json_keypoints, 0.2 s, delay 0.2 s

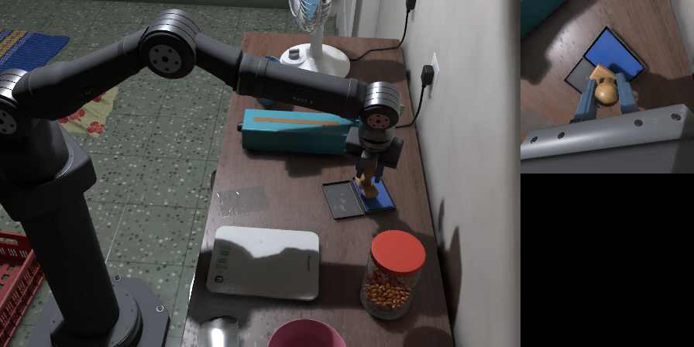R 589 528 904, -10 17 -98, 88 48 0, 30. Camera 1104 -221 1759, -55 46 -70, 64 77 0
{"arm": {"points": [601.0, 507.8, 1021.3, 567.5, 516.5, 903.7, 611.3, 540.2, 903.5]}}

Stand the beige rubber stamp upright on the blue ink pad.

{"arm": {"points": [599.2, 530.7, 1019.6, 571.2, 544.9, 902.1, 608.5, 560.1, 901.9]}}
